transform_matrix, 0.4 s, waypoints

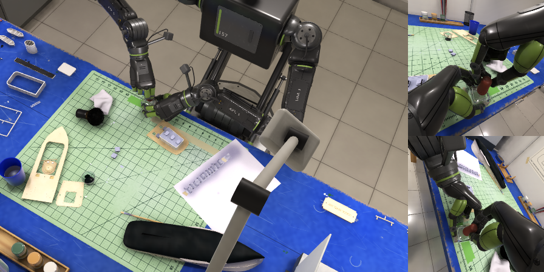R 399 -169 839, 1 0 -100, 73 69 1, 5, tips 15 35 123, 20 63 126, 6 48 120, -10 43 56, -22 42 51. L 400 -160 786, -14 -75 -65, -98 18 0, 35, tips 14 -21 124, 24 -70 125, 7 -72 126, -10 -43 56, -22 -42 51. Camera 1150 333 2110, -48 -18 -86, -48 88 8
right matrix: -0.686 0.728 0.007 0.399 0.728 0.686 0.001 -0.169 -0.004 0.005 -1.000 0.839; gripper: 0.005; thumb: 0.015 0.035 0.123; index: 0.020 0.063 0.126; middle: 0.006 0.048 0.120; ring: -0.010 0.043 0.056; little: -0.022 0.042 0.051
left matrix: -0.120 -0.983 -0.138 0.400 -0.634 0.183 -0.752 -0.160 0.764 -0.003 -0.645 0.786; gripper: 0.035; thumb: 0.014 -0.021 0.124; index: 0.024 -0.070 0.125; middle: 0.007 -0.072 0.126; ring: -0.010 -0.043 0.056; little: -0.022 -0.042 0.051

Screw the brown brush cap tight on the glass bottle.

right matrix: -0.683 0.731 0.002 0.397 0.731 0.683 0.000 -0.168 -0.001 0.002 -1.000 0.837; gripper: 0.014; thumb: 0.012 0.030 0.123; index: 0.022 0.063 0.126; middle: 0.004 0.058 0.124; little: -0.022 0.042 0.050
left matrix: -0.114 -0.984 -0.133 0.401 -0.635 0.175 -0.752 -0.160 0.764 -0.001 -0.645 0.785; gripper: 0.021; thumb: 0.020 -0.047 0.118; index: 0.023 -0.059 0.122; middle: 0.006 -0.059 0.122; little: -0.021 -0.042 0.051
